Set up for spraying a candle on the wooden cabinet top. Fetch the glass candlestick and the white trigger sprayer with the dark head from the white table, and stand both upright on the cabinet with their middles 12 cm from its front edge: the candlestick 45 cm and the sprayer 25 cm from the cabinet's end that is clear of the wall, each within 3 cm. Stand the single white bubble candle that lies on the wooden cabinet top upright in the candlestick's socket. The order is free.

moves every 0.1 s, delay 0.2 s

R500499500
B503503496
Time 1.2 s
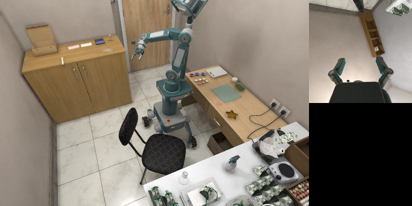C546 R459695564464551422580473446070

B511510485
B522519472
B533528459
B541534450
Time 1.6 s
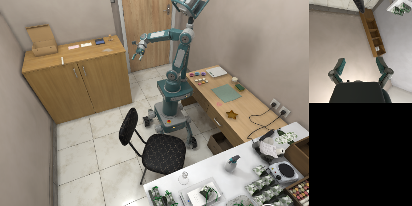C546 R463696565461551424577473442070

B545537444
B546537442
B544535444
B538530450
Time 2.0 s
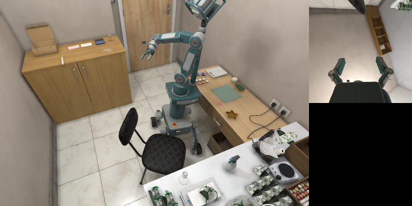C546 R483695564448551431567473430070

B530524460
B521516473
B510508487
hold
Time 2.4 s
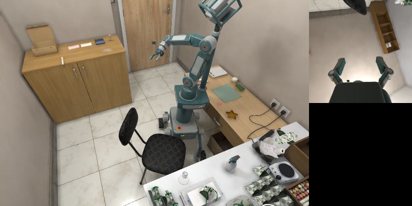C546 R497695562440551438558473423070

hold
hold
hold
hold
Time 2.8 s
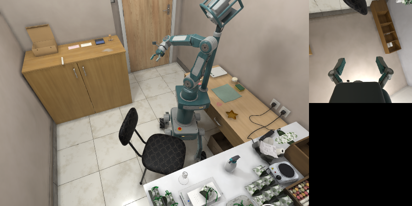C546 R496695562440551438557473422070

hold
hold
hold
R495501492502494498490
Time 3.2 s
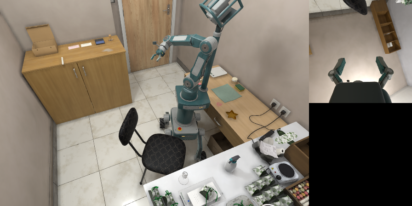C546 R497695562440551438557473422070

R489503483504488496500
R483506474507482495500
R480508466509478494500
R479510458510475494500
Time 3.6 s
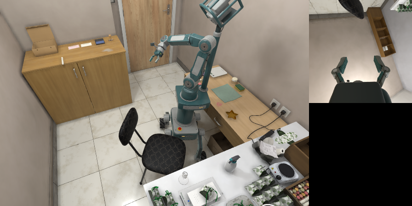C546 R491698553457559432570475434060

R480511454511473494500
R482512451512473495500
R484513449512474497500
R487513448512475498500
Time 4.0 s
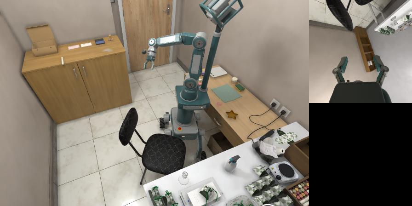C546 R483702536486572432587477458060

R490513448512475499500
R494513447511476500500
R497513447510478500500
R500513447510479501500
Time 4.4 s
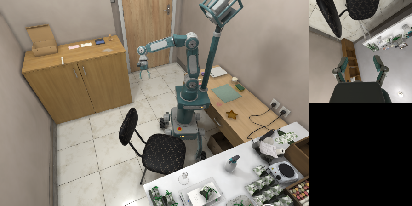C546 R478709510513584448598480492060

R502513447510479503500
R505513448509480503500
R509513448509481503500
R512513449508481504500
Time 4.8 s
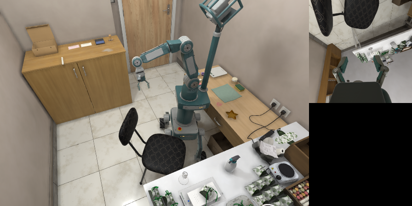C546 R479715490523591465597481516060

R514512449507482505500
R517512450507483505500
R520512451507483505500
R522512453506483506500
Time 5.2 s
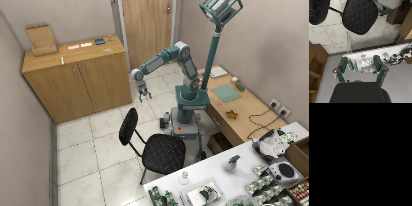C546 R484721467525596484590484540060

R524512454506484506500
R527511455505484506500
R530511456505484506500
R532511457505485506500
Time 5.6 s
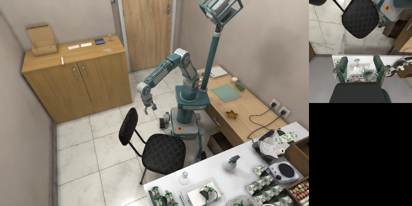C546 R494727446518598499578486560060

R533511459504485507500
R535511461503485507500
R537511463503485507500
R539511464503486507500
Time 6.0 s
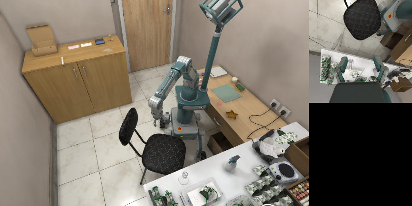C546 R510733425506599510562488578060

R541510466502486506500
R543510468502486506500
R544510470502486507500
R545510472501487507500
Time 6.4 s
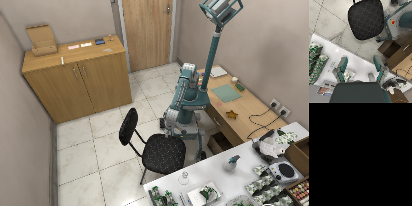C546 R525738411495599515547489588060

R546510474500487507500
R547510476500487507500
R549510478500487507500
R549509480500487506500
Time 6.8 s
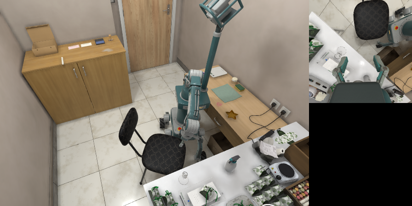C546 R548744398480597514527492596060

R550509482500487506500
R551509484499488507500
R552509486499488507500
R552509489499488506500
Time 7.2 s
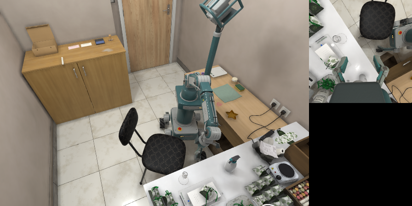C546 R567748390469595510511494599060

R552509491498488506500
R553509493498488506500
R553508495498488506500
R553508498498488505500
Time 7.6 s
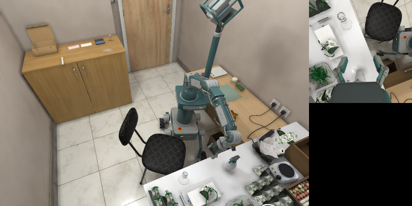C546 R590752385459591501494496600060

R553508500497488505500
R553508503497489505500
R552508505497489505500
R550507506497489505500
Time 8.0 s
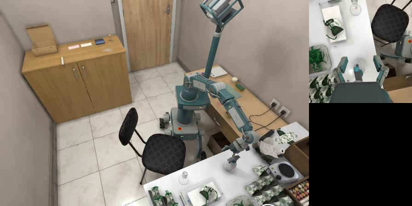C546 R614756384452587491477498597060

R548507507497490505500
R540505508498491504500
R532504508498493503500
R527503507498494502500
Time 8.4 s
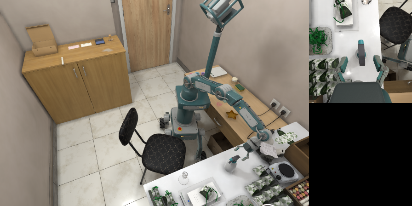C546 R635760386448583480462499593060

R524502507498495502500
R513500505499497501500
hold
R498498501
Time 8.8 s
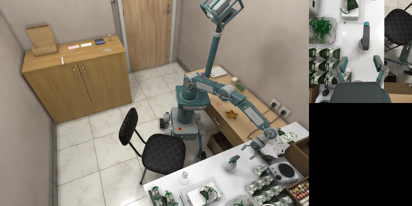C546 R645762389447581474456499590060

hold
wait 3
R498497502
R498496502
hold
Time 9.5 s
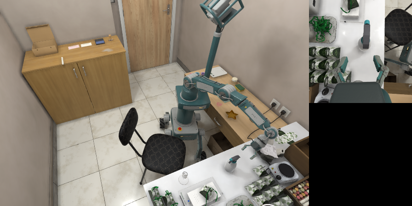C546 R645761389447581474456499590060

hold
R491499505500497500500
R482501507500494500490
R476507503499494499500
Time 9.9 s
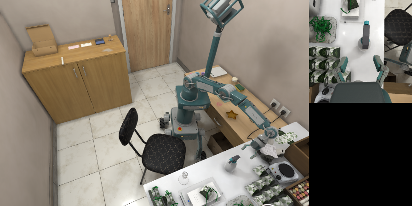C546 R643761390448581473453499588060

R474516497500496499500
R476518492500498500500
R480517491
R485513493
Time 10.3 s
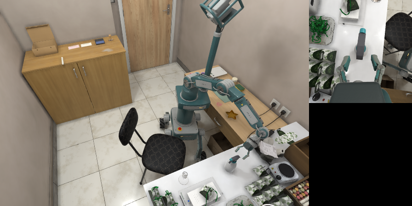C546 R633767388449581470449500586050

R489508495
R494504498
hold
hold
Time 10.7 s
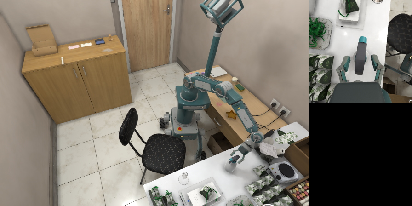C546 R629772386449581470449500586050

R499497501500500500460
R499497501500500500460
R499498501500500500460
R499498501500500500465
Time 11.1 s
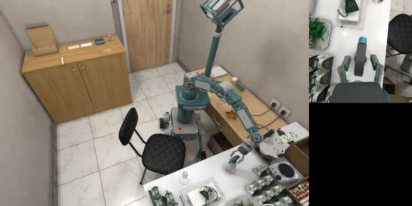C546 R629772386449581470449500586035

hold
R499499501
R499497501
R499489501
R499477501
